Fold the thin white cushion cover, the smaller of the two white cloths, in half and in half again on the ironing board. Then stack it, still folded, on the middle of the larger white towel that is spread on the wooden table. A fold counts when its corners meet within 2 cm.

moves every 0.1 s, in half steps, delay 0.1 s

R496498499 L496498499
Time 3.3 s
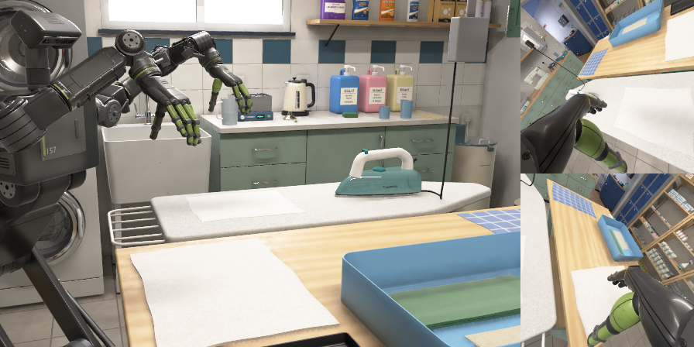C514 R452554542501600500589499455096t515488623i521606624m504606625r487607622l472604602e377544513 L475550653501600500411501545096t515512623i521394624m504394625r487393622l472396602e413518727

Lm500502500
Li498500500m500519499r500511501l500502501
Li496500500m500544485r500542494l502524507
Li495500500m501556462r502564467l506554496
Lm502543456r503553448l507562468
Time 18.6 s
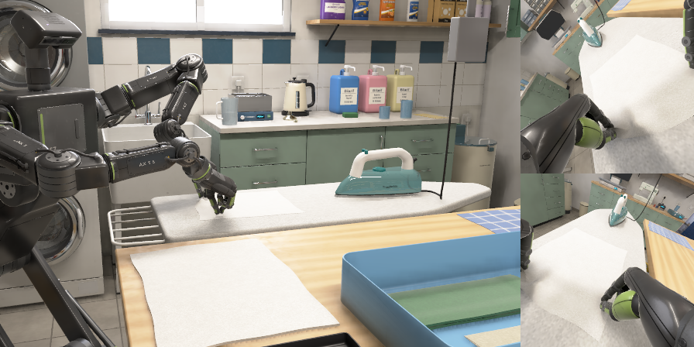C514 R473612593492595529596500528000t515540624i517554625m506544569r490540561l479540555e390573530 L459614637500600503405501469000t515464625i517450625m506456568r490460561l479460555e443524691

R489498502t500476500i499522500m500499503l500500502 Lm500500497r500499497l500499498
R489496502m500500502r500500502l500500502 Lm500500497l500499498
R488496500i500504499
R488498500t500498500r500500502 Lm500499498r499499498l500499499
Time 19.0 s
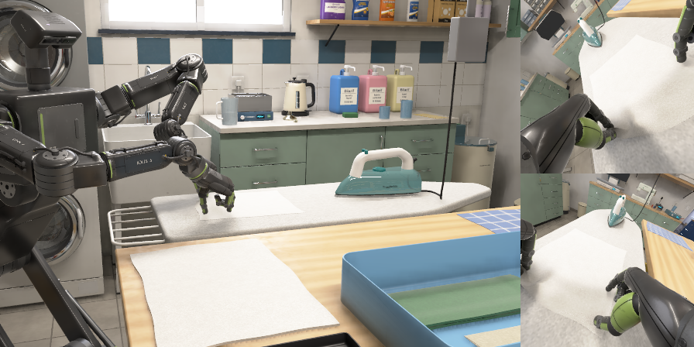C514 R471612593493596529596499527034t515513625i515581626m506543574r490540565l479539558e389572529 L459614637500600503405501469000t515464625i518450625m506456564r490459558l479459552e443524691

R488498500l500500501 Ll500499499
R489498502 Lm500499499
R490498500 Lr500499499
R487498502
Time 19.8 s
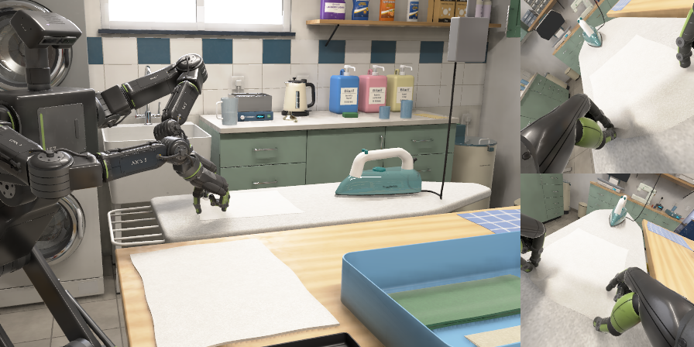C514 R468612593493596529596499527036t515512625i515581625m506544574r490540566l478539559e387572526 L459614637500600503405501469000t515464625i517450625m506455563r490457556l478458551e443524691

R492498500
hold
hold
hold
R496506499
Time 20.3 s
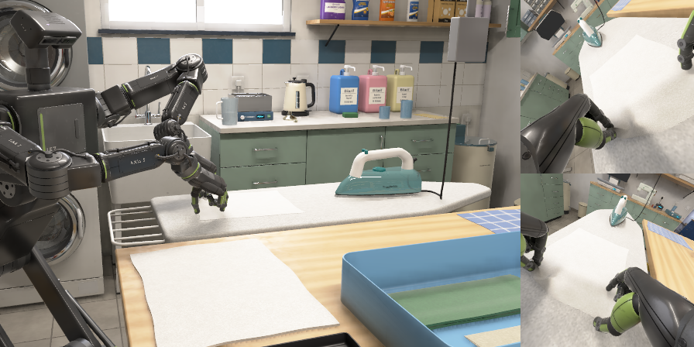C514 R467612594493595529596499527036t515512625i515581625m506544574r490540566l478539559e386572525 L459614637500600503405501469000t515464625i517450625m506455563r490457556l478458551e443524691

R496512499
R498514500 Li504522489
R498508500
R498504500
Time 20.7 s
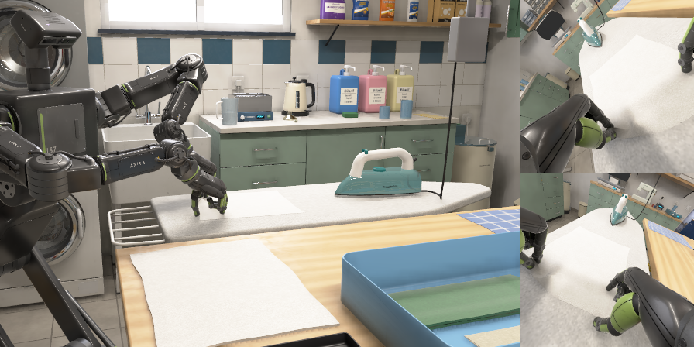C514 R466614594493595529596499527036t515512625i515581625m506544574r490540566l478539559e386574526 L459614637500600503405501469000t515463625i517450625m506455563r490457556l478458551e443524691

Rt500505500i500495500
R500502500
R502502500i500495500
R506502501500500500500i500495500
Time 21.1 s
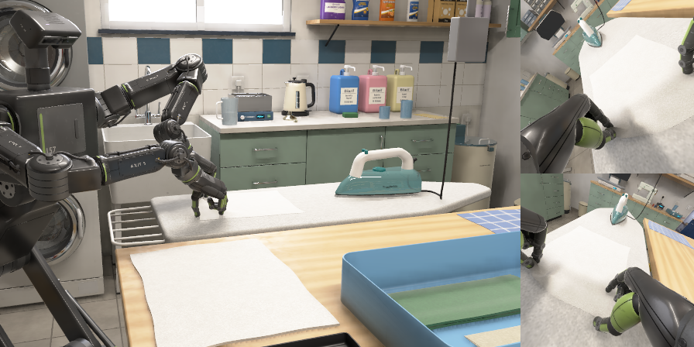C514 R467614594492595529596499527033t516513625i515577625m506544574r490540566l478539559e386574526 L459614637500600503405501469000t515463625i517450625m506455563r490457556l478458551e443524691

R506502501i500495500
R506502501t499505500i500495500
R504502501t499500500i500495500
R504502501i500495500
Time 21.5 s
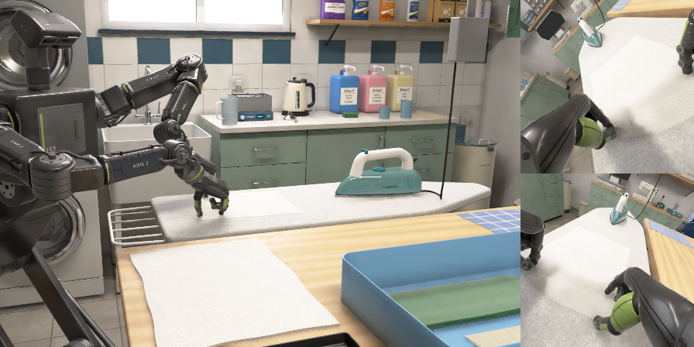C514 R468614594492595529596500527029t516514625i515571625m506544574r490540566l478539559e387573527 L459614637500600503405501469000t515463625i517450625m506455563r490457556l478458551e443524691

R506502501i499495500
R506502501i500495500
R506502501i500495500
R504502501i500495500
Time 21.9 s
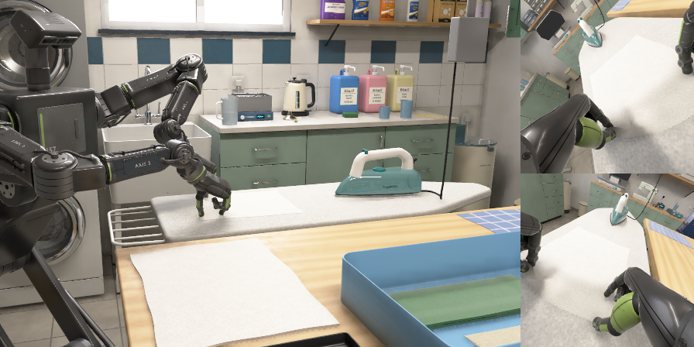C514 R470614595492595529596500527029t516511625i515565625m506544574r490540566l478539559e388573528 L459614637500600503405501469000t515463625i517450625m506455563r490457556l478458551e443524691

R504502501i500495500
R504502501i500495500
R504502501i501495500
R506502501i501495500
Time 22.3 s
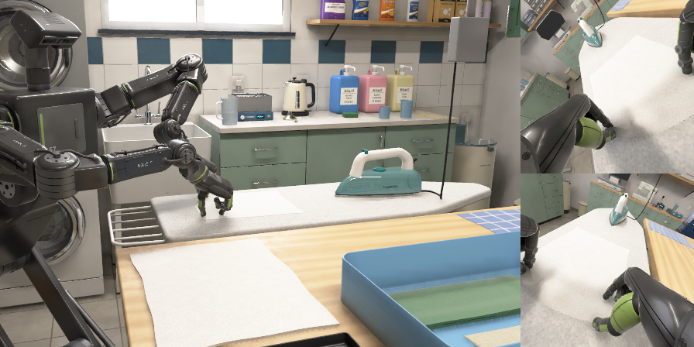C514 R471614595492595529596500527026t516511625i516560626m506544574r490540566l478539559e389573530 L459614637500600503405501469000t515463625i517450625m506455563r490457556l478458551e443524691

R506500503i501495500
R504500503i500495500
R504498501i500495500
R506498501i501495499
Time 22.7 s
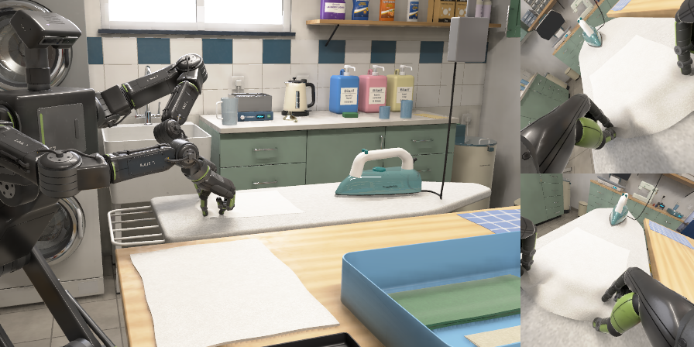C514 R472614595492595529596500527023t515511625i516554626m506544574r490540566l478539559e390573531 L459614637500600503405501469000t515463625i517450625m506455563r490457556l478458551e443524691

R506496501i501494499
Rt500507499i501497499
Rt500514498i501492497m500500498r500501498l501500499
Rt501523496i503484492m500500497r500500497l501500497
